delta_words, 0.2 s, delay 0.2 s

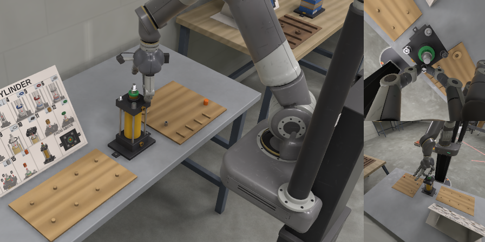R -33 882 1263, 0 100 0, -17 0 98, 9, tips 0 -18 176, 30 123 159, 0 14 178, -30 120 161. Base. Camera 1101, 6 62 79, 100 -10 0

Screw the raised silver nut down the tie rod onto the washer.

R right 2 cw 44t500499501i500501500m500501501r500501500
